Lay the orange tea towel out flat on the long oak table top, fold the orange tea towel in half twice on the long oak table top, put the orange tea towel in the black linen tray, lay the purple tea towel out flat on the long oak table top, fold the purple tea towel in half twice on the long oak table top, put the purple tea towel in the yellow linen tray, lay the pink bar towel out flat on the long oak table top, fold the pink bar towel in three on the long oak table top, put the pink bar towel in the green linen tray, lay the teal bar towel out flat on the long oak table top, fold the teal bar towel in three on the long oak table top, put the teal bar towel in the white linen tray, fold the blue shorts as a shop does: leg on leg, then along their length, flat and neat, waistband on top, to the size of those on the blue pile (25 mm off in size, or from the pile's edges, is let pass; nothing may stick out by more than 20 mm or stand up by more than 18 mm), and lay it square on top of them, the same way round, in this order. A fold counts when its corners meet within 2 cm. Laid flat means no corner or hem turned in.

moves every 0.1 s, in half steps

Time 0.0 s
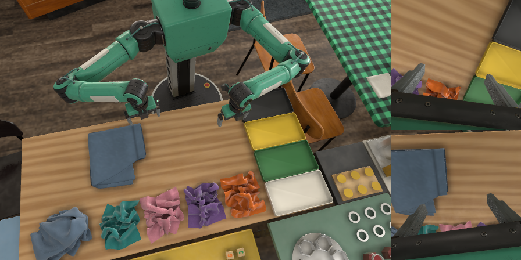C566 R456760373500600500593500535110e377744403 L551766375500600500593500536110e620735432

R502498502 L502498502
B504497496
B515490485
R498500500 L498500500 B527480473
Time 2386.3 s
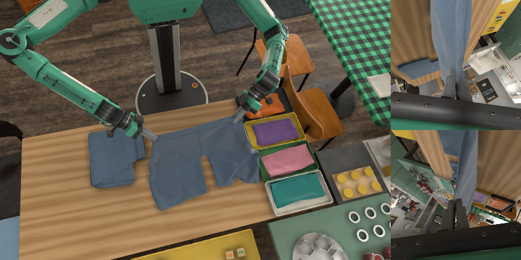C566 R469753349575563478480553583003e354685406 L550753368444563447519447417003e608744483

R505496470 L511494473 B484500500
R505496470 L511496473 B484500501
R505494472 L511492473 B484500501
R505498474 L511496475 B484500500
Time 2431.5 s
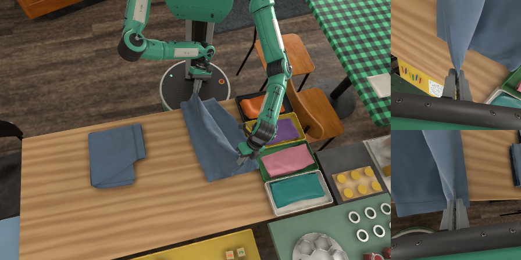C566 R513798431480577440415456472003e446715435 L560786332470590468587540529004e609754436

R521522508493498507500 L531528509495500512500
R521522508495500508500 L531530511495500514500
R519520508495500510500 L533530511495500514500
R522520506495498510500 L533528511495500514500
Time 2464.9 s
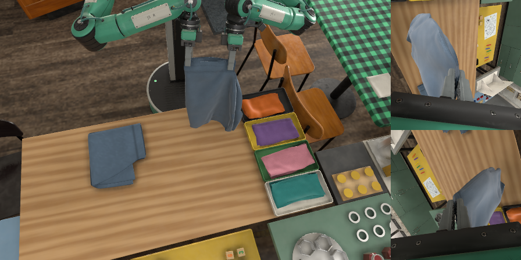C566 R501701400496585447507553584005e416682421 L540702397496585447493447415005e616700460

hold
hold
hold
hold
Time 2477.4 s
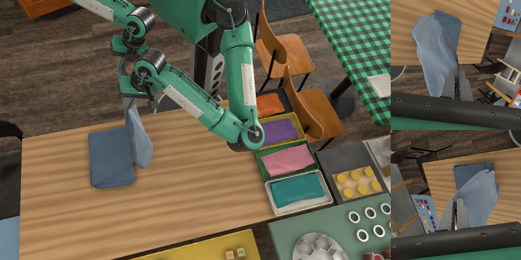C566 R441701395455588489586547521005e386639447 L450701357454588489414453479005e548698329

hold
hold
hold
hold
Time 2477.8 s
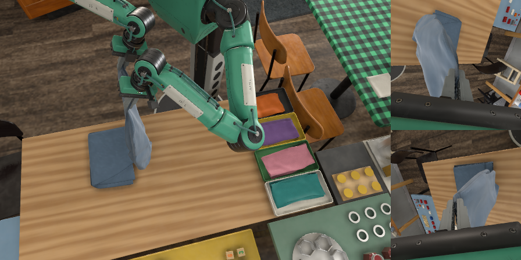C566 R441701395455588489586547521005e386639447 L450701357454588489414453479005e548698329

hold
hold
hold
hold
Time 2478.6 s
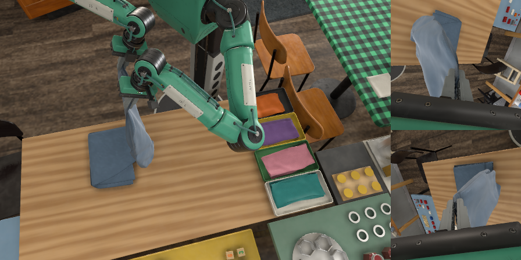C566 R441701395455588489586547521005e386639447 L450701357454588489414453479005e548698329

hold
hold
hold
hold
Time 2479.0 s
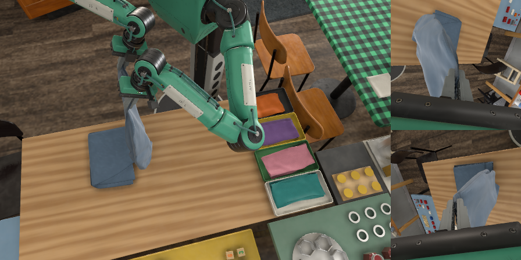C566 R441701395455588489586547521005e386639447 L450701357454588489414453479005e548698329

hold
hold
hold
hold
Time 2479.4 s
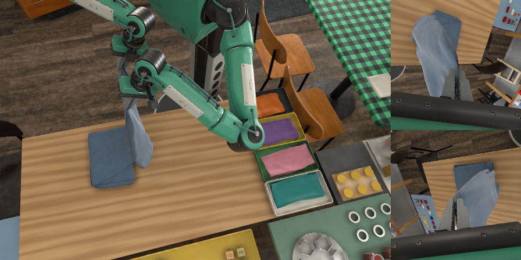C566 R441701395455588489586547521005e386639447 L450701357454588489414453479005e548698329

hold
hold
hold
hold
hold
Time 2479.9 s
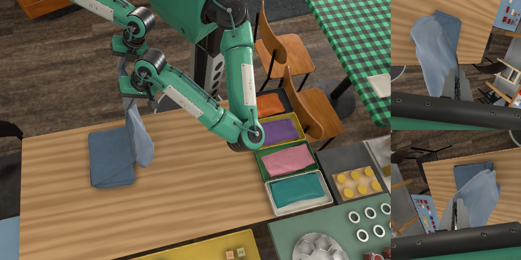C566 R441701395455588489586547521005e386639447 L450701357454588489414453479005e548698329

R490504501e497488510 L488504501500502498500
R476510498500500498500e494476518 L474510495
R468512497e486486521 L468512495500500498500
R468512497 L468512497
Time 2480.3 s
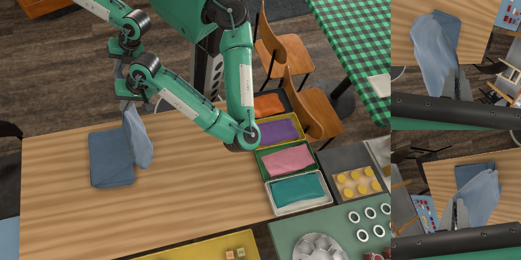C566 R436703394455589489586546521005e385636450 L446703355455589490414454479005e545700330

R470514497500500498500 L468514497500500498500
R470512495500500496500 L470514497500500498500
R470512495 L470512495500500498500
R470514497 L470512495500500498500
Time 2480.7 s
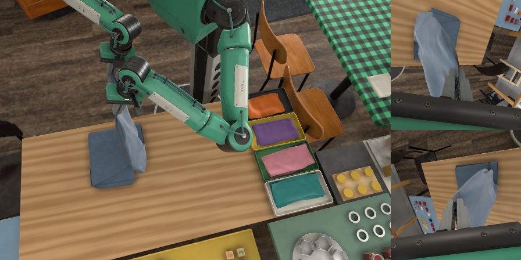C566 R430706393457590490587544521005e381639453 L439707354457590490413456479005e539701330

R468516497500500498500 L470514495498500498500
R466516497500500496500 L468514495498500498500
R466516497 L466514495500500496500
R466518497498500498500 L464514494
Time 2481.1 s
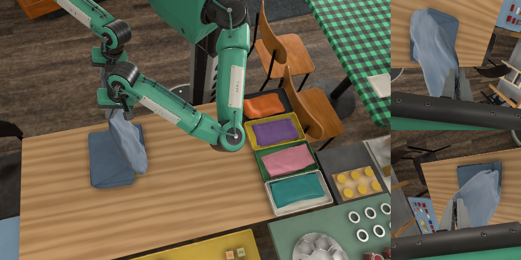C566 R423710391459591490588542522005e377642457 L432711352459591490412458479005e533703331

R466516497500500496500 L466514495500500498500
R468514497 L468514497500500498500
R470514495500502498500 L468514497500500496500
R470516495498502498500 L466514497
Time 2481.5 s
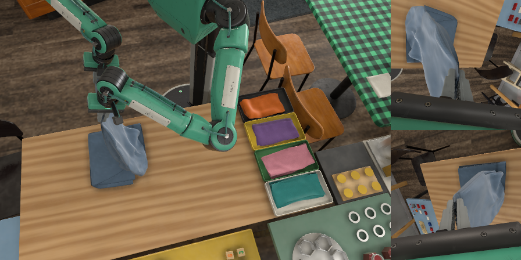C566 R416714390461591491589540521005e373646460 L425715350461592491411460478005e527704332

R468516495500500496500e486512515 L466516495498500498500
R466516495e488510515 L468516497500500498500
R466514497500500496500e488512515 L468514495500500496500
R470512497 L470512497
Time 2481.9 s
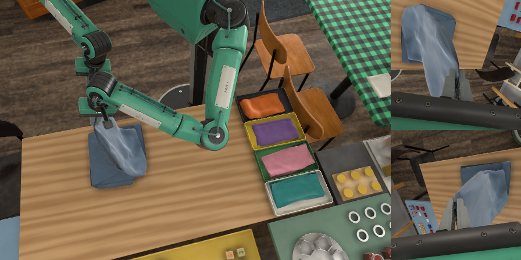C566 R408718388463593491590538522005e371648463 L417719348463593491410462478005e520705333

R482506500 L482506500
R494502501
R502498502
hold
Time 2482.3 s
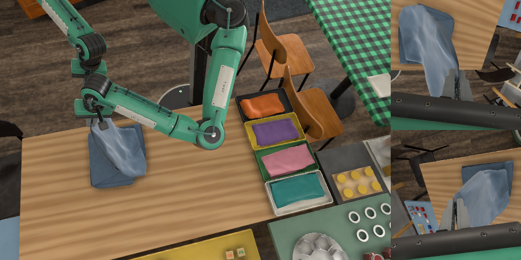C566 R406719387464593491590537522005e370649464 L415720348464593491410463478005e519705334

hold
L500498502
L498498502
R498500502 L498498504
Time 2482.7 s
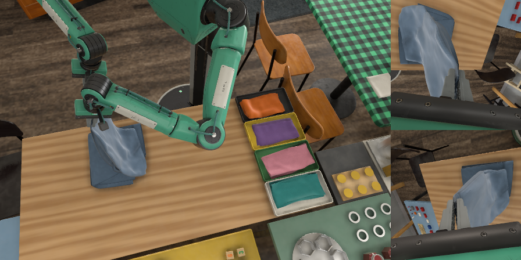C566 R406719387463593491590538522005e370649464 L415720348464593491410463478005e518705334

hold
hold
L502496502
hold
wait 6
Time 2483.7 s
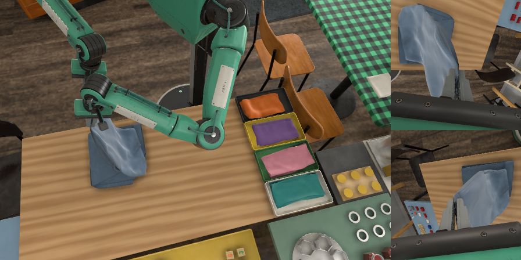C566 R405719387463593491590538522005e370649464 L415720348464593491410463478005e518705334

R490504501 L488502501498502498500
R478508498498502498500 L476506498
R470512497 L470508497498502498500
R472512497498502498500 L468508497498502498500
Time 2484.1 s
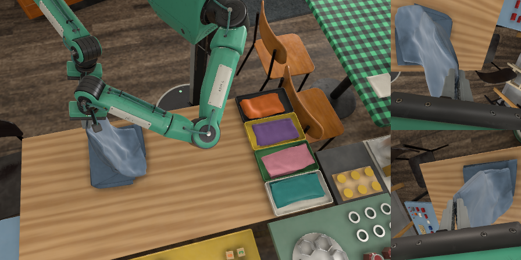C566 R401722386464593491591537521005e369651466 L410722347465593491409464480005e515704335

R474512495498502498500 L470508495498504498500
R477510494496504498500 L474506495
R476512496 L474506497498502500500
R474512495498502498500 L472508495496502498500
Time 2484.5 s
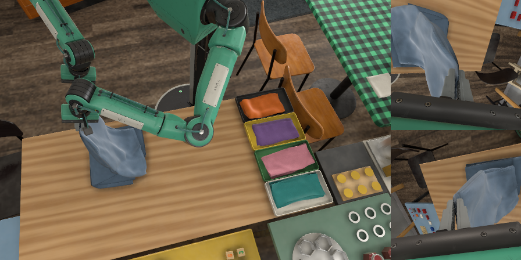C566 R395725384466593490592536518005e367653467 L403724345466594491408465482005e509704336

R474512495498502498500 L470508495
R474512495498502498500 L470508495498502498500
R477512494498502498500 L470508495498504500500
R478510494498504498500 L475508493498504500500
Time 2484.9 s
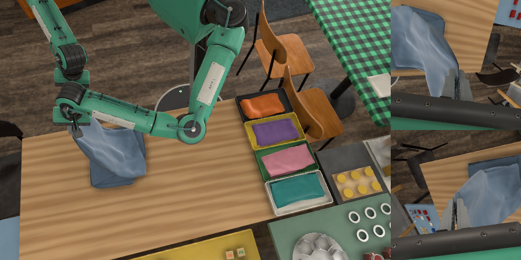C566 R389728383467594490593534517005e366656469 L397727343467594490407466484005e503703338

R488506499 L486502497498502500500
R498500502498500500500
L502496502
hold
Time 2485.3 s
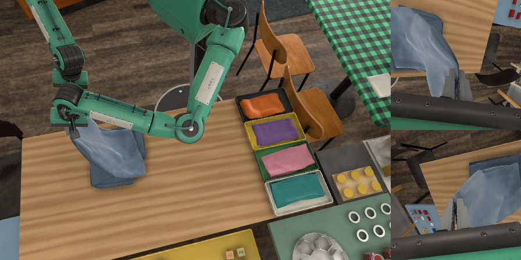C566 R388729382467594489593534516005e365657470 L395727343467594490407466484005e502703339

hold
hold
R502498500
L504496502
hold
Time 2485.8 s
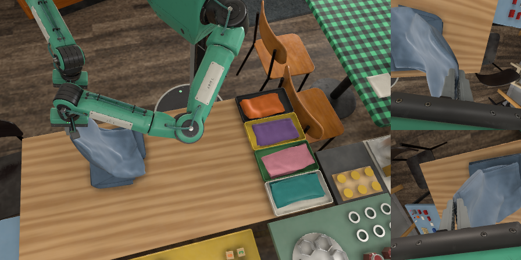C566 R388729382467594489593534516005e365657469 L395727343467594490407466484005e502703339

hold
hold
hold
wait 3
R494502499498504500500 L492500501498502500500
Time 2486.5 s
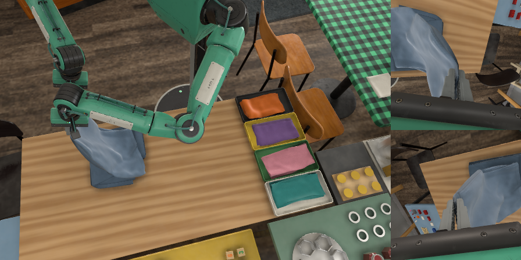C566 R388729382467594489593534516005e365657469 L395727343467594490407466485005e502703339

R486504499498506500500e500502498 L482504498498504500500
R482508498498506500500 L476506498498506500500
R482508498498506500500 L474504497496506500500
R484510498496506500500 L476504498496506500500
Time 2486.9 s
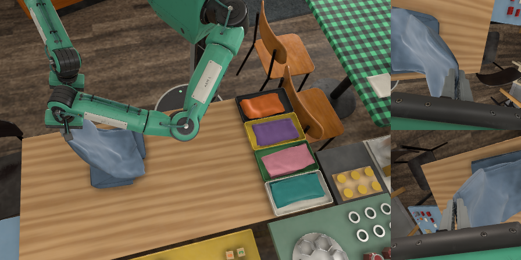C566 R384731381467594490593534511005e365658470 L390729342467594489407466489005e498702340

R484508496496506500500 L478502496496506500500
R484508496496506500500 L478502498498506500500
R484506496498506500500 L478502496498506502500
R484508498498506500500 L476504496496506502500
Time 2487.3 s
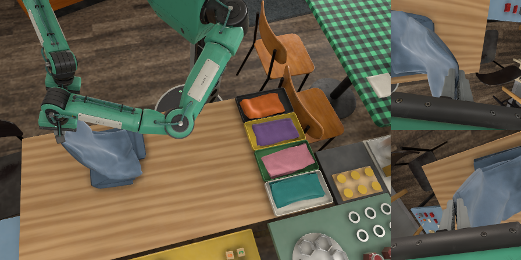C566 R380733380467594489594534506005e365660470 L385730341467594489406466493005e494701342

R484510498496506500500 L476504498496506500500
R484510498496506500500 L476504498496506500500
R484508496 L478502496498506500500
R492504499498504500500 L488500499498504500500
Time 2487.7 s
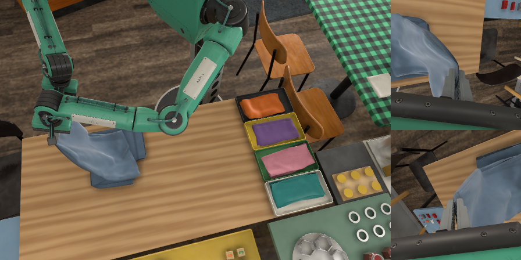C566 R377735379467594488594534502005e364662471 L379731339467594489406467498005e489700345

hold
L504496502
hold
hold
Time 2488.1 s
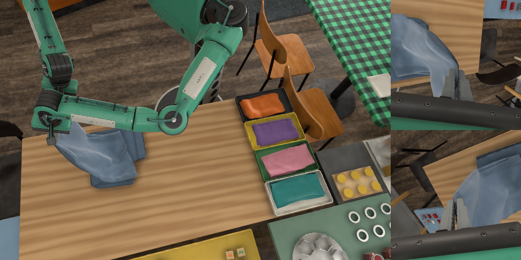C566 R377735379467594488594534501005e364662471 L379731339467594488406467498005e489699345

hold
hold
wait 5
R512488505500500502500 L514488505
R523476510 L523478508500500502500
